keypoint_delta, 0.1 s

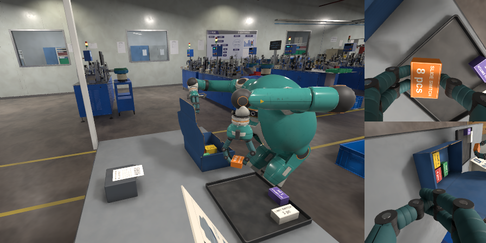R 76 337 1146, 6 67 -74, 6 -74 -67, 0, tips 0 2 141, 12 0 144, -12 0 144. L 199 383 637, 0 100 -1, 89 0 -45, 35, tips 0 27 145, 12 -26 146, -12 -26 146. Base. Camera 1304, -1 33 94, 100 3 0

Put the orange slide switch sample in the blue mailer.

R500500500t500514491i500487493m500486492 L494497534485501504517501501t500489497i500509497m500509498 B500500500
